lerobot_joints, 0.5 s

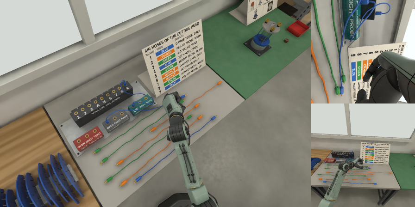R joints 9 13 105 -29 -57 -37, 691 -222 91, 21 -81 -55, 98 19 9, 12, tips 22 34 129, 23 78 131, 8 52 89, -13 48 80. Torso joints 614. Base. Camera 384 187 948, 36 -30 -88, -52 -85 7
{"j1.pos": 9.1, "j2.pos": 13.3, "j3.pos": 105.3, "j4.pos": -28.9, "j5.pos": -56.7, "j6.pos": -36.9, "grip.pos": 10, "thumb_x.pos": 22.2, "thumb_y.pos": 34.4, "thumb_z.pos": 128.6, "index_x.pos": 23.2, "index_y.pos": 78.2, "index_z.pos": 130.7, "middle_x.pos": 7.9, "middle_y.pos": 52.1, "middle_z.pos": 89.3, "ring_x.pos": -13.3, "ring_y.pos": 48.0, "ring_z.pos": 79.7, "t1.pos": 613.9, "forward.pos": 0.0, "left.pos": 0.0, "turn_left.pos": 0.0}

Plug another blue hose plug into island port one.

{"j1.pos": 17.8, "j2.pos": 20.6, "j3.pos": 89.4, "j4.pos": -21.9, "j5.pos": -47.0, "j6.pos": -41.0, "grip.pos": 10, "thumb_x.pos": 22.2, "thumb_y.pos": 34.2, "thumb_z.pos": 128.6, "index_x.pos": 22.9, "index_y.pos": 78.4, "index_z.pos": 130.7, "middle_x.pos": 7.9, "middle_y.pos": 52.1, "middle_z.pos": 88.8, "ring_x.pos": -13.3, "ring_y.pos": 48.5, "ring_z.pos": 79.3, "t1.pos": 613.8, "forward.pos": 0.0, "left.pos": 0.0, "turn_left.pos": 0.0}
